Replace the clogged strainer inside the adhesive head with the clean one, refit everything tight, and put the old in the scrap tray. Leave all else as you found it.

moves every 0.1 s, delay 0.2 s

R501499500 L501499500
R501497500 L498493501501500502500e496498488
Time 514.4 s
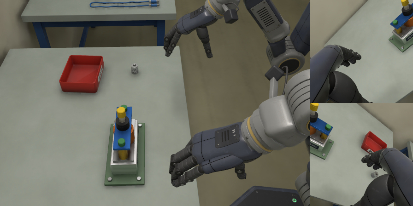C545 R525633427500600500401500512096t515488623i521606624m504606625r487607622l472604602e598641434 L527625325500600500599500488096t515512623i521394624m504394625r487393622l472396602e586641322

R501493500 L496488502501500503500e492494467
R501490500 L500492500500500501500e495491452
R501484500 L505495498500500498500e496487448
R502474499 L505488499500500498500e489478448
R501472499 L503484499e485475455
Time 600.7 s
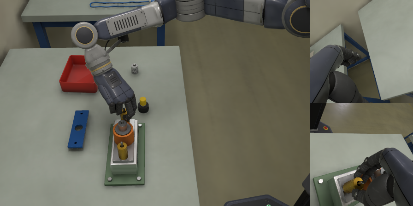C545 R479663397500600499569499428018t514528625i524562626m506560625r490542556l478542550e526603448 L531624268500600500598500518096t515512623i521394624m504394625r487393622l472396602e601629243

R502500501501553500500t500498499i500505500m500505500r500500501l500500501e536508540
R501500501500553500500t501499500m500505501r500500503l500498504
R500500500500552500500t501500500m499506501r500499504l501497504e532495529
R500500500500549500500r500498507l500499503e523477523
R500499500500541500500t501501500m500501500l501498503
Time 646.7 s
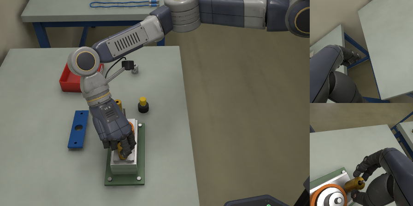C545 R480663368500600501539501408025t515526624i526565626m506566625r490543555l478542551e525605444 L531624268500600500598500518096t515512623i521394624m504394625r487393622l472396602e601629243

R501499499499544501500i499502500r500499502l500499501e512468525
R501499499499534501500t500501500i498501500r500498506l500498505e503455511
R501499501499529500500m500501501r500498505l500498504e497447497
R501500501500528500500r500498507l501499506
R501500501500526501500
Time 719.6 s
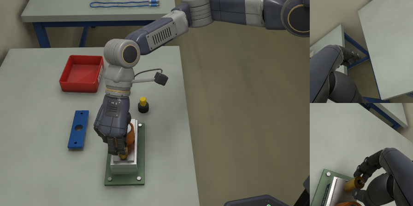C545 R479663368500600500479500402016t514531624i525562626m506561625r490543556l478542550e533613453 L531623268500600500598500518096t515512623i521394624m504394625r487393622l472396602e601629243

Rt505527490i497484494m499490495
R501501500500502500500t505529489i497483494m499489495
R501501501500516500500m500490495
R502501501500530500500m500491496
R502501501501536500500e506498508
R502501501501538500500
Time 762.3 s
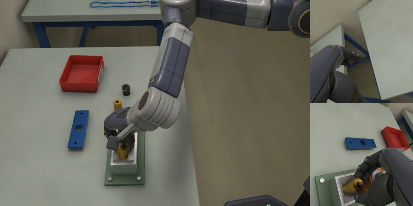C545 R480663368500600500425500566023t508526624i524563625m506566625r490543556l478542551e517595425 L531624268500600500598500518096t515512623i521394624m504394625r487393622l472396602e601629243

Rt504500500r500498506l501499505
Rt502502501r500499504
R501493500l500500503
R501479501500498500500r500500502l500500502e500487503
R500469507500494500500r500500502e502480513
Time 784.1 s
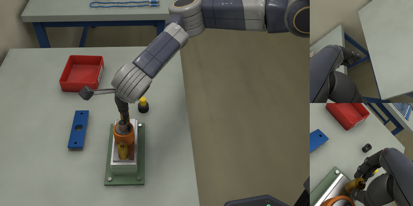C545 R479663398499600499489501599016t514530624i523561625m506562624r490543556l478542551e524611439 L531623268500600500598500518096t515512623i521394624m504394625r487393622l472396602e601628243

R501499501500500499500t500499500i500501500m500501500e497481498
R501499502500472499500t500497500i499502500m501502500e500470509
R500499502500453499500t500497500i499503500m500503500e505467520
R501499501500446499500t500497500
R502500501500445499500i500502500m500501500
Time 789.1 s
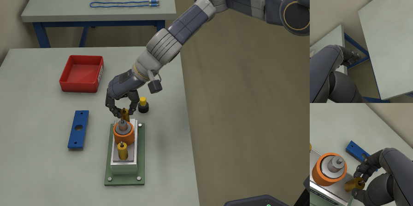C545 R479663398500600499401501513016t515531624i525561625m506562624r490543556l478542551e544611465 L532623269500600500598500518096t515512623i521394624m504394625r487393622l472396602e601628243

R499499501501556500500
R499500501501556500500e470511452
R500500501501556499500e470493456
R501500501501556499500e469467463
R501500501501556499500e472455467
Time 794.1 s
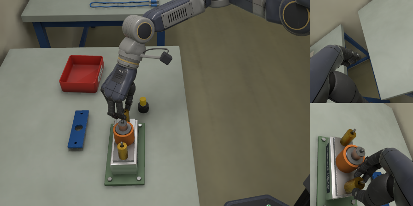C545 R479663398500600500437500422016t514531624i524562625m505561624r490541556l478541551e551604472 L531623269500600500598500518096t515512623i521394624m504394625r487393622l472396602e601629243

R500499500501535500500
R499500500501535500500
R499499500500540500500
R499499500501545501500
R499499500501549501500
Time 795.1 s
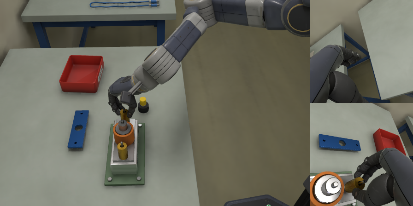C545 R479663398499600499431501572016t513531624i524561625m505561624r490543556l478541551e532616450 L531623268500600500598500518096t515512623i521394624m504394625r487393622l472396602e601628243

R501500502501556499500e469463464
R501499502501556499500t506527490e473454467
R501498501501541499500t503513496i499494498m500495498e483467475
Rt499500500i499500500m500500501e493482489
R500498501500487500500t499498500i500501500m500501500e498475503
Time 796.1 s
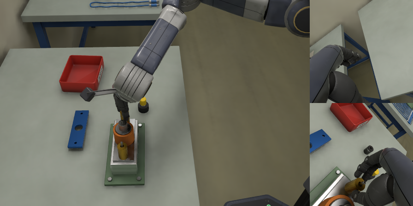C545 R479663398500600500454500589025t513526624i524565625m505566624r490543556l478541551e522588442 L531624268500600500598500518096t515512623i521394624m504394625r487393622l472396602e601629243

R500499501500446500500m500499501e528485539
R501499500500446500500t501500500i500501500m500500501r500499502l501498502e531485537
R501499500499448500500l501498502e531485531
R500499500499453500500m501501500r500498503l501499504
R500499500499458500500t501501500m501501500r500497503l500500503
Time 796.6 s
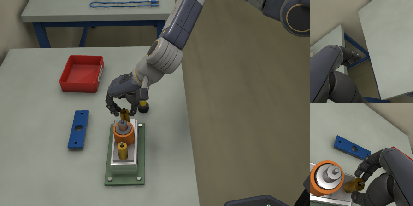C545 R479663398501600501400501505026t514525625i524567625m505566625r490542558l478540553e537580462 L531623268500600500598500518096t515512623i521394624m504394625r487393622l472396602e601629243

R499499500499466500500m501501500r500499506l501499503e512489508
R498499501499474501500t501501500l501499503e507495505
R499499501499477500500e506502506
R500499501500477500500r500500502l500500502
R500499500500476501500r500500502e510536513
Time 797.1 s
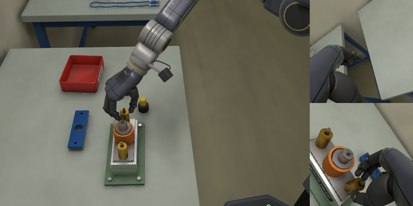C545 R479663398501600500417501445026t515526625i524567625m506567625r490540564l479539558e544575467 L531623268500600500598500518096t515512623i521394624m504394625r487393622l472396602e601628243

R500499500500473500500l500500501e510558512
R501499499499470500500e508562505
R501499499499469501500e502556495
R501499500501462501500e490547483
R502500500501452500500
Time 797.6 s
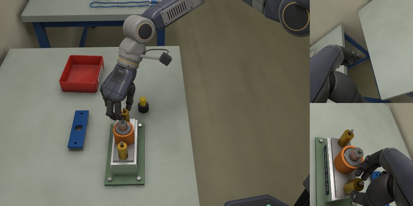C545 R479663398500600499456499410026t515526625i524567625m506567625r490540566l479539559e548602471 L531623269500600500598500518096t515512623i521394624m504394625r487393622l472396602e601628243

R502501500501446499500
R501500499501444500500t500503500i500498500m500499500
R502500498501444500500t500506500i500495500m500496501e458488455
R502500498501445500500i500494500m500501501
R502499499501462500500t500501500i500494500
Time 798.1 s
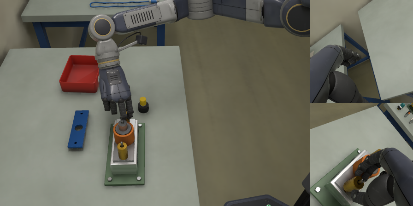C545 R479663398500600499551499414021t515528625i524565626m506563625r490540566l479539559e531607452 L531623269500600500598500518096t515512623i521394624m504394625r487393622l472396602e601629243

Rt500508498i499496499m500497499
Rt501520493i499493497m500491496r500501498l500501498
Rt502528490i498491496m500488495r500500497l501500497
Rt502525491m500492496l501501497
Rt503526490i498490496m499491496r500500497l501501497
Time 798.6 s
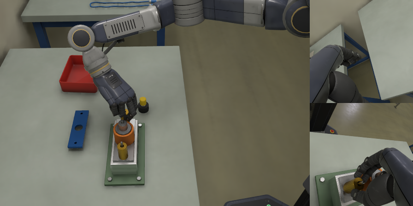C545 R479663398501600499576499435017t515530624i524562625m506561624r490541564l479539558e525605443 L531623269500600500598500518096t515512623i521394624m504394625r487393622l472396602e601629243

R501498499t503529489i498488496m499489496r500500497
R501498499501517501500l500500498e507498514
R501499499501540501500r500500497l500500498
R501499500501552501500l500500498
R500499500500555500500e538510540
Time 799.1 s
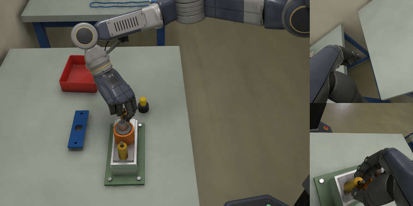C545 R479663398500600500554500416016t515530624i524562625m506560625r490540560l479540554e530606451 L531624268500600500598500518096t515512623i521394624m504394625r487393622l472396602e601629243

R500500500500554500500m500490495r500501498l500501498
R500500499500552500500e534499529
R500499499500547500500
R500499499500541501500r500501499l500501499
R500499499500537501500
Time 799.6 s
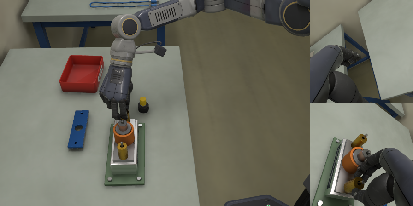C545 R479663398500600500467500406016t515530624i524562625m506561625r490541557l478541552e546609467 L531623269500600500598500518096t515512623i521394624m504394625r487393622l472396602e601628243

R500499499500535500500e504490505
R500500500500535500500m499489495r499501499
R500500500500535500500
R500499500500536500500
R499499500501541500500
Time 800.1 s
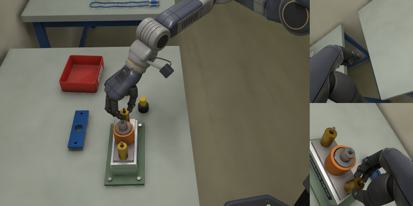C545 R479663398500600500414500449016t514530624i524562625m506561624r490542556l478542551e551604472 L531623269500600500598500518096t515512623i521394624m504394625r487393622l472396602e601628243

R499500500501545500500
R499499500501549500500e468515470
R499499500501554500500
R499499501501556500500e463513455
R499499501502556500500t506529489r500501500
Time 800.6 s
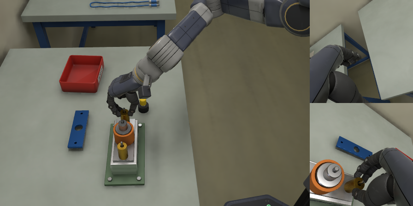C545 R479663398500600498409501541016t514530624i524561625m506561624r490542556l478542551e539613459 L532623269500600500598500518096t515512623i521394624m504394625r487393622l472396602e601629242

R500499501502556499500e470505452
R500500501501556499500e470483459
R501500501501556499500e469459465
R501499501501554499500t505525491i498490497m500490496e475456469
R500498501501536499500t502510497i499496498m500496498e485470477
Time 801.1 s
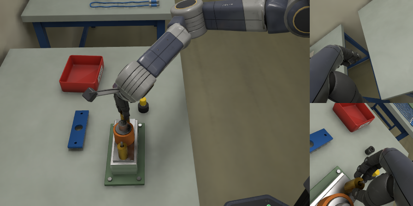C545 R479663398499600499491501600016t514531624i524562625m506561624r490543556l478542551e522608437 L532624268500600500598500518096t515512623i521394624m504394625r487393622l472396602e601629243

R500499501500511500500t499499500i500500499m500501500e494481492
R500499501500482500500t499498500i500501500m500501500e499474505
R500498502500458499500t500497500i500502500m500502500e503467516
R500499502500448499500t500496500i500504500m500503500
R501499501500446499500i500503500m500503500e514481531
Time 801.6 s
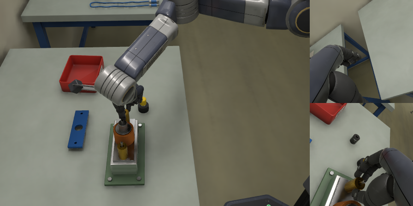C545 R479663398499600500490500600021t514528625i524564625m506564625r490543556l478542551e519592435 L531624268500600500598500518096t515512623i521394624m504394625r487393622l472396602e601629243

R501499501500445500500t500498500m500501500
R501499501500445500500t500499500m500501500r500500503l500499501
R500499500500445500500t501500500r500500504l501497503e529487540
R500499500500446500500t501501500r500499504l500499504e531485536
R501499500499449500500m501501500r500496505l500499503e530485529
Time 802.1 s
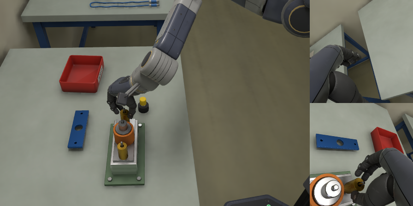C545 R479663398501600500408500540027t514525625i524567625m506566625r490543558l478541552e531583456 L531623268500600500598500518096t515512623i521394624m504394625r487393622l472396602e601629243

R500499500499453500500i500501500r500497504l500501504
R500499500499459501500r500498503l501499505
R499498501499469501500r500500502l501499504e511491507
R499498501499476500500r500500502
R499499501499478500500
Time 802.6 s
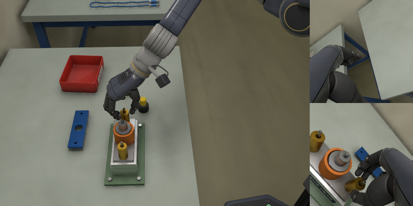C545 R479663398500600501409500459027t515526625i524567625m507567625r490540564l479539559e543575466 L531623268500600500598500518096t515512623i521394624m504394625r487393622l472396602e601629243

R499499500500478501500r500501501e504512506
R500499500500477500500e509538514
R501499500500473500500e511558514 Le499500500
R501499500499470500500e509564507
R501499500499469500500e502558496
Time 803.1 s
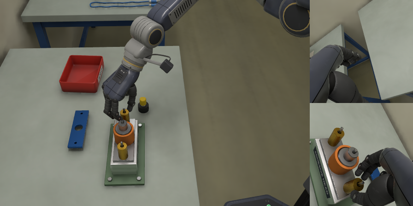C545 R479663398500600500436500423027t515526625i524568625m507567625r490540566l479539559e547588471 L531623268500600500598500518096t515512623i521394624m504394625r487393622l472396602e601629242

R501500500501463501500e490544485
R501501499501454501500
R502500499501448500500
R502499500501445500500t500502500e459494462
R503500499501444499500t500506500i500496500m500497501
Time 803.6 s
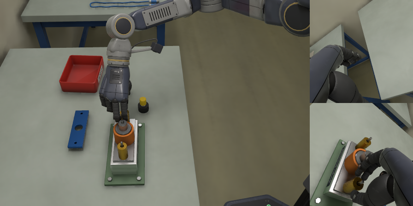C545 R478663398499600500509500400026t515526625i524568625m506566624r490540566l479539559e539608462 L531623269500600500598500518096t515512623i521394624m504394625r487393622l472396602e601629243

R503500498501444500500m500502501e460486450
R502499498501460500500t500505500i500496500m500502501
R501498499501484500500t500500499i500496500
Ri500496500
R501499501i500495500
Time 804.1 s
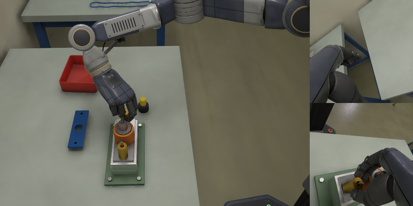C545 R479663397501600499576499435022t516528625i524564625m506566625r490540566l479539559e525603444 L531624268500600500598500518096t515512623i521394624m504394625r487393622l472396602e601629243

Rt500510498i499498499m500497499
Rt501519496i498495498m500493498r500500497l500501498
Rt502524493i498492497m500490497l501500497
Rt502523493i498489497m500492497r500500497
R502499499500505501500t503527490i498485495m499491496r500500497l501501498
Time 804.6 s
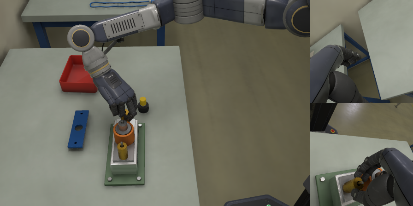C545 R479663398500600500576499435018t515530624i524563625m506563624r490540564l478540558e524603443 L531623268500600500598500518096t515512623i521394624m504394625r487393622l472396602e601629243

R501499499501525501500t504531487i497483494m499489495l501500498
R501500499500545500500r500500497l500500498e526509537
R501500499499552500500t504529489i497484494m500490496r500500497l500500498
R501500499500553501500t503525491i498486495m500492497l500500498e537508538
R500500499500553500500t504528489i498484494m500491496r500501497l500501498
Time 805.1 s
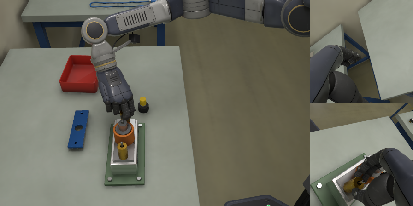C545 R479663398500600500539500408016t515531624i523562626m506561624r490540560l479540555e531605453 L531623269500600500598500518096t515512623i521394624m504394625r487393622l472396602e601629243

R500500499499551500500t505533486i497483493m499489495l500501498e530493527
R500500499499544501500e521480521
R500500499500537501500r500501499l500501499
R499500500500534500500l500501499
R500500500500533500500e501488502
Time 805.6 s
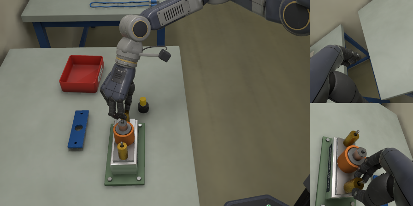C545 R479663398500600500444500417016t515530624i523561625m505561624r490541557l478541552e549600472 L532623269500600500598500518096t515512623i521394624m504394625r487393622l472396602e601629243

R500500499500532500500r499501499e502508500
R500500499500532500500e502529496
R499500499501537501500e500549488
R499500500501547501500e491553476
R499500501501553500500
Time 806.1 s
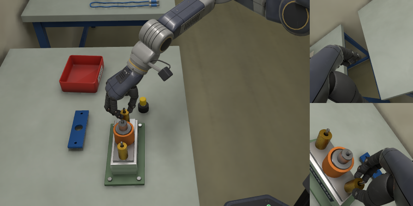C545 R479663398500600499406500467016t513530624i523561625m505561624r490542556l478542551e551609471 L531623269500600500598500518096t515512623i521394624m504394625r487393622l472396602e601629243

R499500501501554500500
R499500502502543500500t511533486m501488495r500501500
R500499502502521500500e484502483
R500499502t517532486m500487494
Rt518532486
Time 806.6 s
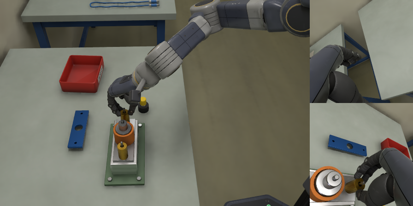C545 R479663398500600499410500543014t506532623i523560625m506562624r490543556l478542551e541621456 L531624268500600500598500518096t515512623i521394624m504394625r487393622l472396602e601629243

R500499502501501500500t519533486
hold
Rt519533486i497484494
Rt510517495i498492497m500493497
Rt499500500i500499500m500499500
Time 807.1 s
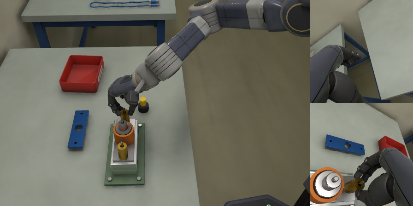C545 R479663398499600500410500544014t508532624i524560625m506562624r490543556l478542551e540621456 L531623268500600500598500518096t515512623i521394624m504394625r487393622l472396602e601629243

Rt499499500i500501500m500502500
Rt500498500i500503500m500503500
Rt501498500i500504500m500504500
Rt503494500i500507500m500506501r500499502l500499501
Rt507494500m500504501r500500504l500500503
